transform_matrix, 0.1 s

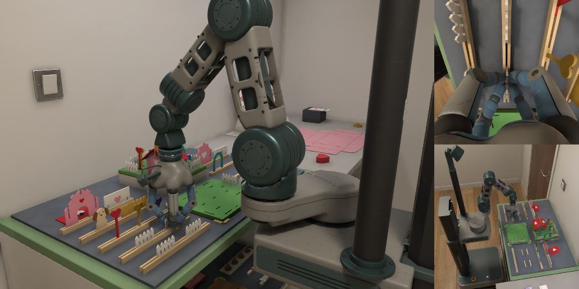R 405 140 42, 0 0 -100, 71 -71 0, 13, tips 0 -14 158, 18 0 157, 0 17 157, -15 0 157. Base. Camera -152 761 470, 54 -80 -27, -83 -56 0
matrix: 0.707 0.707 0.002 0.405 0.707 -0.707 0.003 0.140 0.004 -0.001 -1.000 0.042; gripper: 0.013; thumb: 0.000 -0.014 0.158; index: 0.018 0.000 0.157; middle: 0.000 0.017 0.157; ring: -0.015 0.000 0.157
base: 0.000 0.000 0.000

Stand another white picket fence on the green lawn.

gripper: 0.005; thumb: 0.000 -0.011 0.158; index: 0.013 0.000 0.157; middle: 0.000 0.013 0.157; ring: -0.010 0.000 0.157
